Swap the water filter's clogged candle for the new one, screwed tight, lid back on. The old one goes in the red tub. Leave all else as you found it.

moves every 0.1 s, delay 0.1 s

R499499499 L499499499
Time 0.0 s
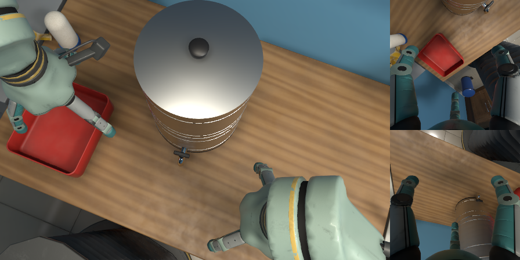C575 R525635255500600500416500554142t500418647i571541647m429541647e568595203 L448630301500600500584500446142t500582647i571459647m429459647e381588314

R500497499 L499497499
R500492499e500494501 L500492499e501494500
R500484499e500486501 L500484499e502486500
R499476499e500478501 L500476498e502478500
R499470498e499473501 L499470498e502474500
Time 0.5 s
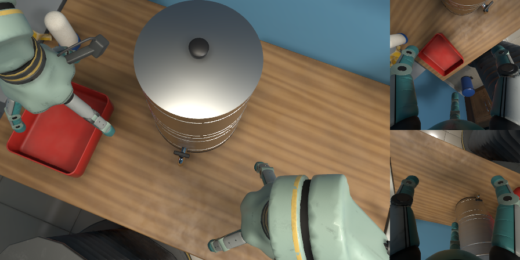C575 R526633255500600500416500554142t500418647i571541647m429541647e568593203 L448628301500600500584500446142t500582647i571459647m429459647e381585314

R499470498e499473501 L499470498e502473500
R499471499e499474501 L500471499e502473500
R499475499e500476501 L500475499e502476500
R500476499e500477501 L500476499e501477500
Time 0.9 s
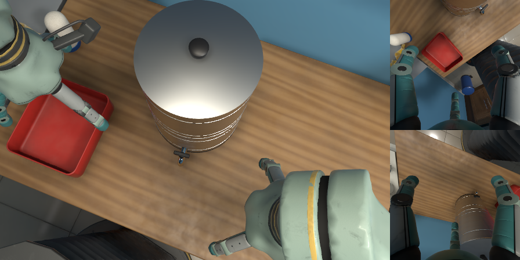C575 R525622255500600500416500554142t500418647i571541647m429541647e568583203 L448617301500600500584500446142t500582647i571459647m429459647e381576314

R500477499e500478501 L499477499e501479501
R500475499e500477501 L499475499e501477501
R499473499e500475501 L499473499e501475501
R499472499e500473501 L500471499e502473500
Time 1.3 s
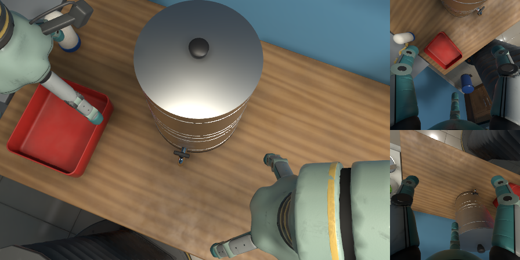C575 R526614255500600500416500554142t500418647i571541647m429541647e568575203 L448609301500600500584500446142t500582647i571459647m429459647e381567314

R499473499e500475501 L500473499e502474500
R499475499e500476501 L500475499e502476500
R499477499e500478501 L499477499e501478501
R500482499e501481501 L499481499e501481502
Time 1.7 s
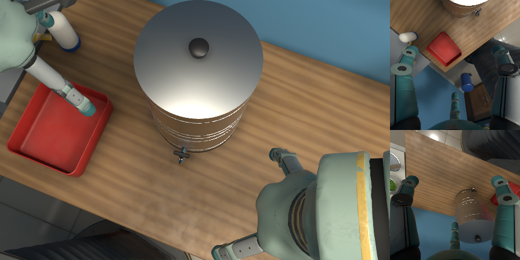C575 R525604255500600500416500554142t500418647i571541647m429541647e568565203 L448600301500600500584500446142t500582647i571459647m429459647e381558314

R500488498 L499488498
R500495498
hold
hold
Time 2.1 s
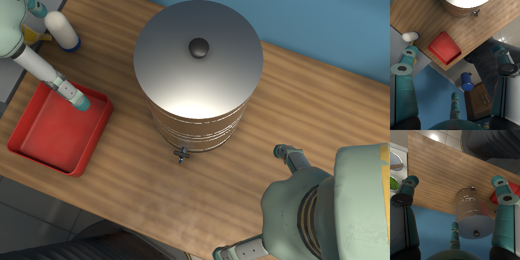C575 R525600255500600500416500554142t500418647i571541647m429541647e568560203 L448595301500600500584500446142t500582647i571459647m429459647e381552314

hold
L500498499
R499498499t500501500i499500500m501500500
R498498502t500504501i495497502m505497502
R496499506t500501500i499499500m501499500
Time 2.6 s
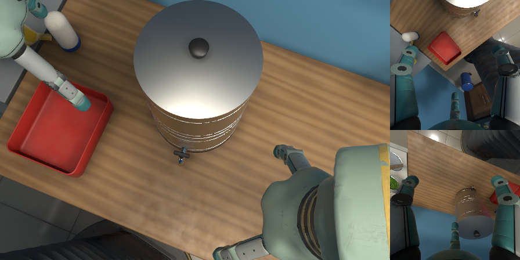C575 R525600255500600500416500554142t500418647i571541647m429541647e568560203 L448595301500600500584500446142t500582647i571459647m429459647e381553314

R493500514t500504501i495497502m505497502
R490501524t500499499i502501499m498501499
R487502533t500504499i498499499m502499499
R484502540t500505499i497499498m503499498
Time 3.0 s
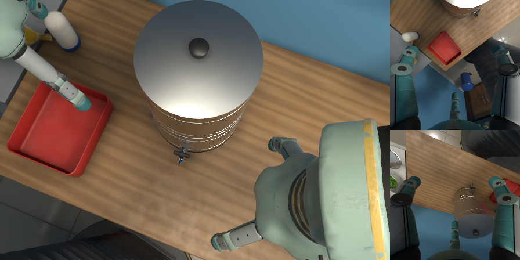C575 R524600260500600500416500554140t500422647i567539648m433539648e566560208 L448595301500600500584500446142t500582647i571459647m429459647e381553314

R482503542t500505500i492496499m508496499
R481504543t500505500i496498499m504498499
R481504542t500509500i496497500m504497500
R482504542t500509500i496497500m504497500
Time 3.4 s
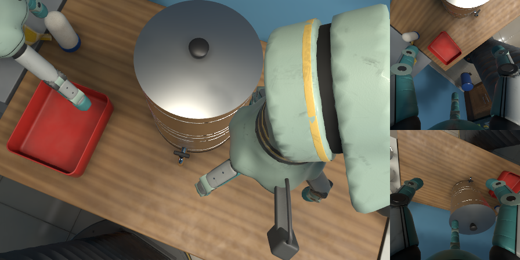C575 R518602275500600499416500554128t500427647i561536647m439536647e559559220 L448595301500600500584500446142t500582647i571459647m429459647e381553314

R483503541t500508500i495497500m505497500
R482503542t500506500i494497500m506497500
R482502543t500506500i495497500m505497500
R482503543t500506500i494497500m506497500
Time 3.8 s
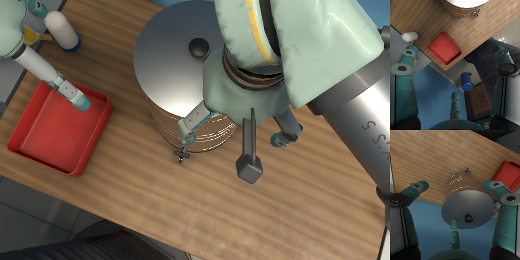C575 R512604291500600499416500554113t500437647i557533646m443533646e548559232 L448595301500600500584500446142t500582647i571459647m429459647e381553314

R483502542t500506500i491495500m509495500
R483502541t500506500i494497500m506497500
R484502538t500506500i495497500m505497500
R486502535t500506500i495497500m505497500
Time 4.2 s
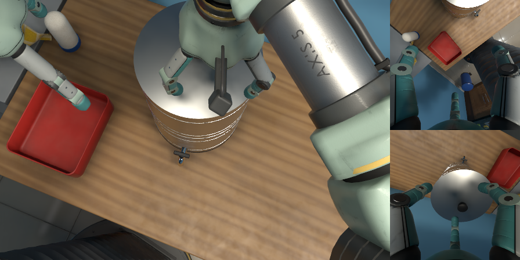C575 R506605307500600499416500554096t500445647i548528646m452528646e534558244 L448595301500600500584500446142t500582647i571459647m429459647e381553314

R490501526t500505500
R493500518t500499500i496497500m504497500
R497499508t500501500
R499499502t500505500i494496500m506496500
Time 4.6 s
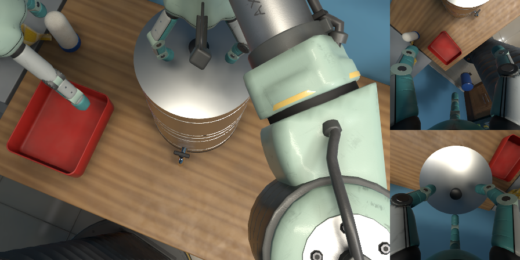C575 R502606319500600499416500554085t500450647i544525646m456525646e520558251 L448595301500600500584500446142t500582647i571459647m429459647e381553314

Rt500501500i499500500m501500500
Rt500501500
hold
hold
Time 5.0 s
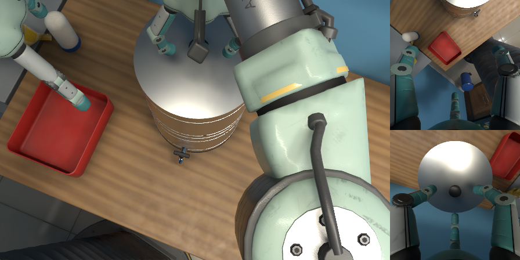C575 R502606320500600500416500554081t500452647i542524646m458524646e518558251 L448595301500600500584500446142t500582647i571459647m429459647e381553314

hold
hold
R500498496
R501498495
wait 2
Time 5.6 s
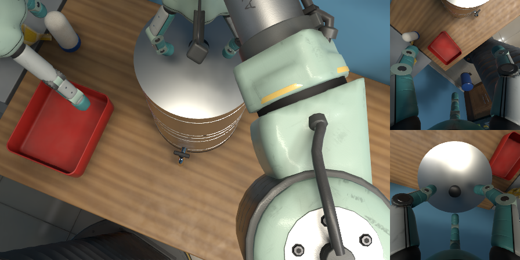C575 R501606319500600500416500554081t500452647i542525646m458524646e519558251 L448595301500600500584500446142t500582647i571459647m429459647e381553314

hold
Rt500501500i499499500m501499500
R499501498t500505500i494496500m506497500
R500503499t500501500i499499500m501499500
R500505500t500508499i490494499m510494499
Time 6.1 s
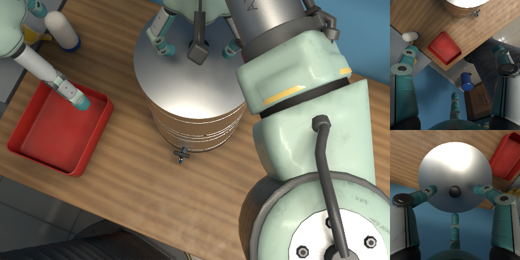C575 R501606319500600500416500554076t500454647i540523646m460523646e519558251 L448595301500600500584500446142t500582647i571459647m429459647e381553314

R501505500t500504500i496498500m504497500
R500505499t500512498i486492497m514492497
R501505499t500498501i503502501m497502501
R501506499i505503501m495503501
